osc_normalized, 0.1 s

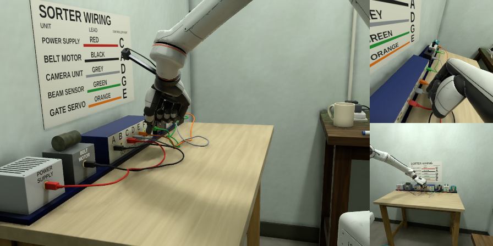R 516 -577 74, 35 -14 -92, -39 -92 -1, 0, tips 30 62 114, 25 67 177, 9 62 106, -14 57 94, -31 55 85. Base. Camera 512 452 303, -9 -97 -20, -99 10 -3

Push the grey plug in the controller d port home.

[0.003, -0.001, -0.002, 0.000, 0.000, 0.000, 1.00, 0.000, 0.000, 0.000, 0.000, 0.000, 0.000, 0.000, 0.000, 0.000, 0.000, 0.000, 0.000, 0.000, 0.000, 0.000, 0.000, 0.000, 0.000]
